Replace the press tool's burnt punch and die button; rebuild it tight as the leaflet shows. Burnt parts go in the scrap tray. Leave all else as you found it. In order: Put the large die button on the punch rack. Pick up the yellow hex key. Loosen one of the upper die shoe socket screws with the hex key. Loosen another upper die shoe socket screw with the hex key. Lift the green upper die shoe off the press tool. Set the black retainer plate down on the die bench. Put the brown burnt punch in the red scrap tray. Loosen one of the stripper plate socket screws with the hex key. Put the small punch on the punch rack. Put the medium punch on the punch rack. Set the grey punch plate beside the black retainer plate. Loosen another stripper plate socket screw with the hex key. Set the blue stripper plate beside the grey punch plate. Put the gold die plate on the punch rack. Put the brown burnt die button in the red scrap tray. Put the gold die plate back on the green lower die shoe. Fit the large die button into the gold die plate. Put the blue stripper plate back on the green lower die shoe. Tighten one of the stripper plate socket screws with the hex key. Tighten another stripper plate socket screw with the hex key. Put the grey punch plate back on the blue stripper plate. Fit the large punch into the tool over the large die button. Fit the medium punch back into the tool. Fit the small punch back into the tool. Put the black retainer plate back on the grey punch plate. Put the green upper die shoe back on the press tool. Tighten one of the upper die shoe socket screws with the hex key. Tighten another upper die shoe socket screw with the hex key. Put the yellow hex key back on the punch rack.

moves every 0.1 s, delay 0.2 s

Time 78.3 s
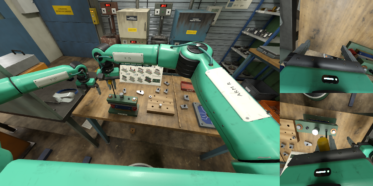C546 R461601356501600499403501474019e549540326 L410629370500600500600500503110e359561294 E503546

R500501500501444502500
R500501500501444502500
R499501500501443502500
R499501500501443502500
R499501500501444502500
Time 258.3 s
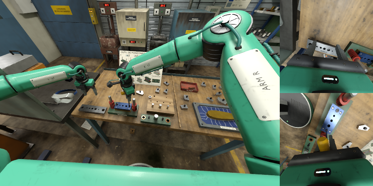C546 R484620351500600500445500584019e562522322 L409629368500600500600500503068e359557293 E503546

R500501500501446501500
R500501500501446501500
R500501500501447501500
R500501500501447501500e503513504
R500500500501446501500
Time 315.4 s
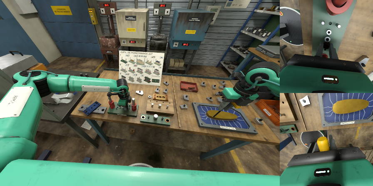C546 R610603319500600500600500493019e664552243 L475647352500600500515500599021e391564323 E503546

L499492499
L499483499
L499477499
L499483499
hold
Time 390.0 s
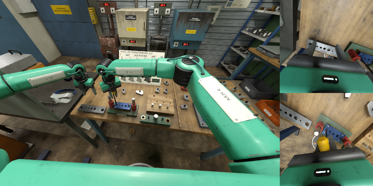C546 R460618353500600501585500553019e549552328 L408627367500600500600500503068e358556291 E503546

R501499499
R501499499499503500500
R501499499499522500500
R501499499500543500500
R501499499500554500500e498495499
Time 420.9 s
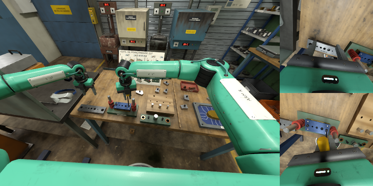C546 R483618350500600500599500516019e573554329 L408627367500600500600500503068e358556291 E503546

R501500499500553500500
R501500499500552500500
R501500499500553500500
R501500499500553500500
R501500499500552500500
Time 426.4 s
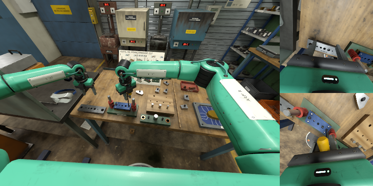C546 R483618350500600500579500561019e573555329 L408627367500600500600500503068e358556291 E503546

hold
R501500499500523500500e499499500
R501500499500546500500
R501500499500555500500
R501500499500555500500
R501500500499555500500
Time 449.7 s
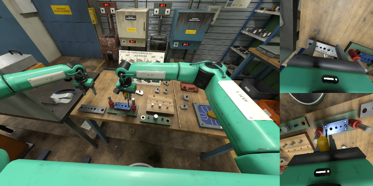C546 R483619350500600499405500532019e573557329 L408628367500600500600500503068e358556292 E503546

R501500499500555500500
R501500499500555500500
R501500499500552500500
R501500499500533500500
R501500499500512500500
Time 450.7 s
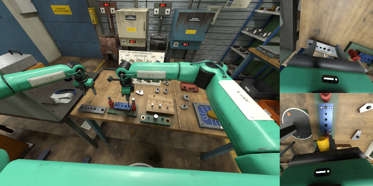C546 R483619350500600500496500600019e574557329 L408628367500600500600500503068e358556291 E503546

R501495498501454501500
R501499499501447501500
R501500499501446500500
R501499498501446500500
R501498498500446500500
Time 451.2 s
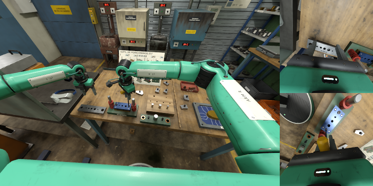C546 R483617350499600500431499573019e574556329 L408628367500600500600500503068e358556291 E503546

R501499499500445500500
R501499499501446501500
R501499498501446501500
R501499498501446501500
R501499499501446500500
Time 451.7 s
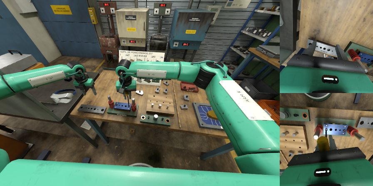C546 R483617350500600500402500481019e574557329 L408628367500600499600500503068e358556291 E503546

R501499499501445500500
R501499499500445500500
R501499499500446501500
R501499499500446501500
R501499499501446501500
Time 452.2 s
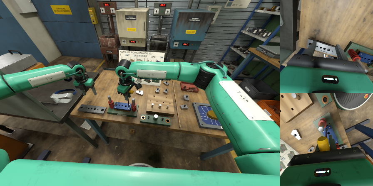C546 R483617350500600500463500407019e574557329 L408628367500600499600500503068e358556291 E503546

R501499499501445500500
R501499499501445500500
R501499499500446500500
R501499498500446501500
R501500498501445501500
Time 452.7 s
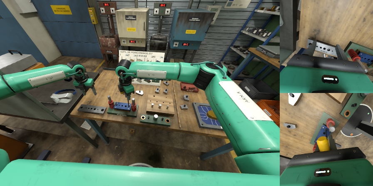C546 R483617350500600500559500419019e574558329 L408628367500600499600500503068e358556291 E503546

R501500499501445500500
R501499499501446500500
R501498499500446500500
R501499499500446500500
R501499499501449500500
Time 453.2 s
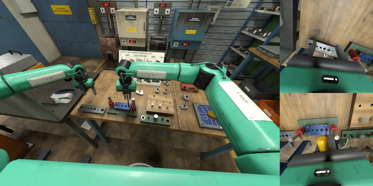C546 R483617350500600500600500507019e574559329 L408628367500600499600500503068e358556291 E503546

R501499498501468500500
R502499498500488500500
R501499499
hold
R501499499
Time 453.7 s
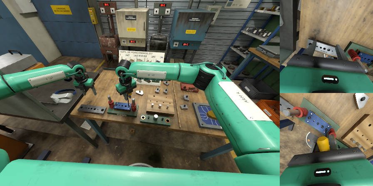C546 R483618350500600500579500561019e574559329 L408628367500600500600500503068e358556291 E503546

R501503499
R502507499
R502506499
hold
hold
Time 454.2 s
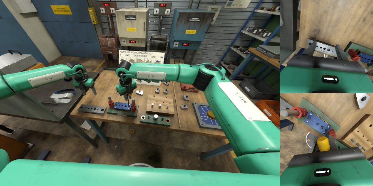C546 R483620350500600500579500561019e574560329 L408628367500600500600500503068e358556291 E503546

R501500499500521500500e500498500
R501500499500542500500
R500500499500550500500
R500500499500551500500
R500500500500551500500
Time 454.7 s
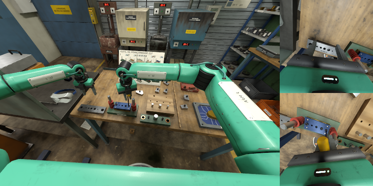C546 R483619350500600500596500527019e574559329 L408627367500600500600500503068e358556291 E503546

R500500500500551500500
R500500500500551500500
R501500500501551500500
R501500500501551500500
R501500500500551500500
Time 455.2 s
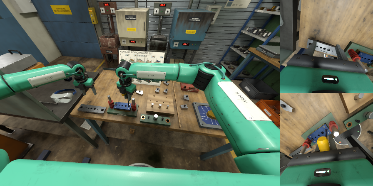C546 R483619350500600499578500438019e573559329 L408627367500600500600500503068e358556291 E503546

R501500500500551500500
R501500499500551500500
R501500499500551500500
R501500499500551500500
R501500499500551500500
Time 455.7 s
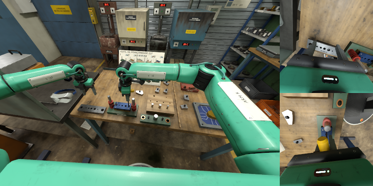C546 R483619350500600500495500400019e574559329 L408627367500600499600500503068e358556291 E503546

R500500499500547500500
R500500499500530500500
hold
R500500499501502501500
hold
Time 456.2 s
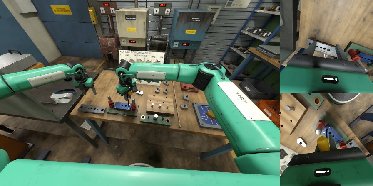C546 R483619350500600500430500429019e573559329 L408627367500600500600500503068e358556291 E503546

hold
R500500499500517501500
R500500499500534501500
R500500500500541501500
R501500500500539501500
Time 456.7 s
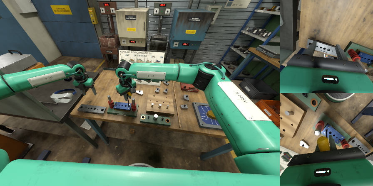C546 R483619350500600500419500442019e573559329 L408627367500600500600500503068e358556292 E503546

R501500500500526501500
hold
hold
hold
R501500500500515500500
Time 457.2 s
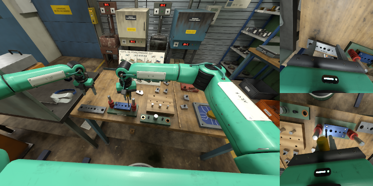C546 R483619350500600500402500481019e574559329 L408627367500600500600500503068e358556292 E503546

R501500500500529500500
R502500500500534500500
R502500500500533500500
R502500500500522500500
R502500500500511500500
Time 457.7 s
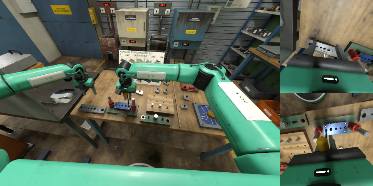C546 R483619350500600500401500516019e574559329 L408627367500600500600500503068e358556292 E503546

hold
hold
R502499500499494500500
R502498500500486500500
R501498500500488500500
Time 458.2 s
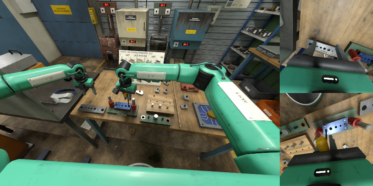C546 R483619350500600501404500526019e574559329 L408627367500600500600500503068e358556292 E503546

hold
hold
hold
R501491499501499501500 L501496492500484500500
R501481499 L502495484500468500505
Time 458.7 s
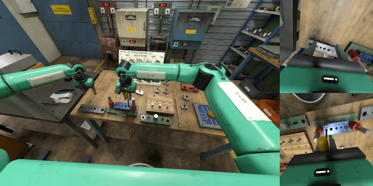C546 R483619350500600499401500514019e574559329 L408627367500600500600500503068e358556291 E503546

R502466499 L503501480500460500500
R503453498500499500500 L502510480500458500497
R507447497500496500500 L502514481500458500500e496504492
R513450496500491500500 L502515481500458500500e495503493
R528463493500481500500 L504515480500459500500e495504493
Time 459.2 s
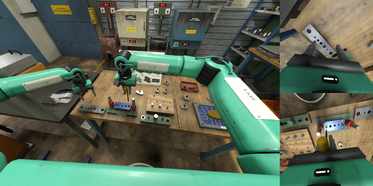C546 R484603350499600500401499512019e575552329 L409630359500600500580500560070e355557287 E503546

R542479489500471500500 L503516481500460500500e496506493
R550491487500466500500 L503519484500466500500
R552499487500464499500 L503522488500474500500
R552503487500462500500 L501516493500486500500
R552504487500462500500e549508482 L500505497500495500500
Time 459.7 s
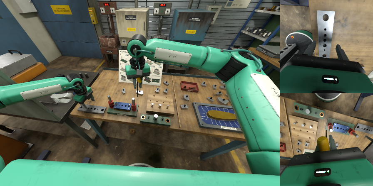C546 R502590346499600501406499467019e590545325 L410639351500600500523500597070e352559282 E503546

R553504486500462500500
R554504486500462499500
R553504486501463499500
R553503487500463500500
R553503487500462500500
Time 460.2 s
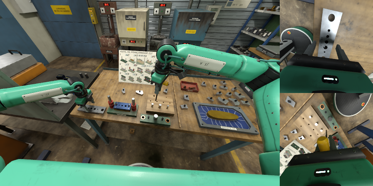C546 R529592339500600500449500414019e616550315 L410642350500600500514500599070e352561282 E503546

R553503486500462500500 L501499499
R552503486500462499500e538506463
R552503486500462499500e536505460
R552503487500463500500e534506457
R552503487500463500500e531505455
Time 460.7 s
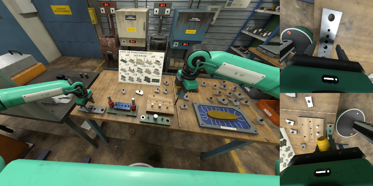C546 R557594332499600500517501401019e639555297 L410643350500600500514500599070e352561282 E503546

R552503487500462499500
R551503486500462499500
R551503487500462500500
R551503487500462500500
R552503487501462499500
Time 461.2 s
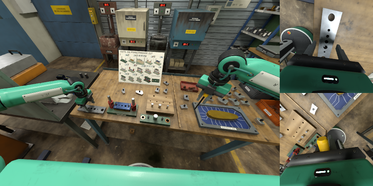C546 R585596326499600500576501435019e656558272 L410642350500600500514500599070e352561282 E503546

R549504487501464499500
R538510490500472499500
R524516493500481499500
R512512497500490500500
R503503499500497500500
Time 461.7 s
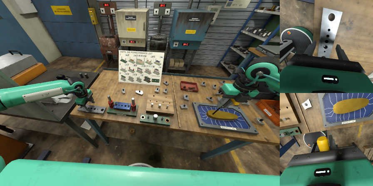C546 R608600320499600500599501490019e663559248 L410642350500600500514500599070e352561283 E503546

R500499499
hold
hold
hold
R499499499
R498499499 L499500499
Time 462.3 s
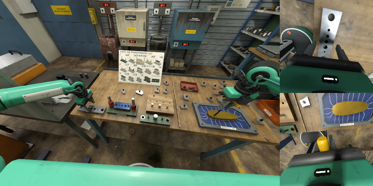C546 R611603320500600500600500495019e664559244 L410642350500600500514500599070e352561283 E503546

hold
hold
hold
L499511499
L498521499
L499519499
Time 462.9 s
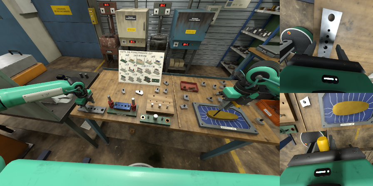C546 R610603320500600500600500495019e664559244 L409643350500600500514500599070e352561282 E503546

L500509499
L500503499
hold
hold
L500499499500500500460
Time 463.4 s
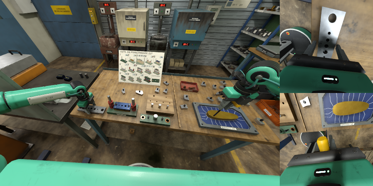C546 R610603320500600500600500495019e664559244 L409650350500600500514500599070e352563284 E503546

L500499499500500500460
L500499499500500500460
L500499499500500500490
L500498499500500500490
L500496499500500500490
L500492499
L500481499
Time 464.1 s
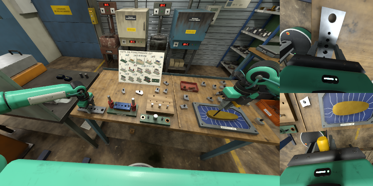C546 R610603320500600500600500495019e664559244 L409650350500600500514500599056e352563284 E503546

L500472500
L500478500
L501486499
hold
hold
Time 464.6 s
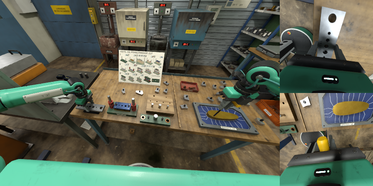C546 R610602320500600500600500495019e664559244 L409643350500600500514500599056e352562282 E503546

L503474499
Re500501502 L507452499e500485500
L511441499e502482503
L514444499e504484506
L518446500e506486510
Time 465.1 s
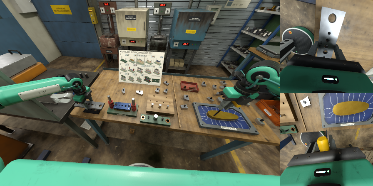C546 R610602319500600500600500495019e664559244 L411634350500600499514501599056e352559281 E503546

L523451500e508485513
L535466499e515486523
Re501500502 L547483498e521493532
L554492499e526494537
L554494500e530492538
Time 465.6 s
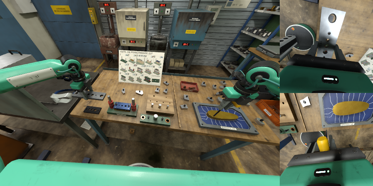C546 R610602320500600500600500495019e664559244 L422610350500600500514500599056e355551287 E503546

L554494499e532494537
L553494498e535494536
L553495498e537497535
L551496499e537497532
L539504499e532499525
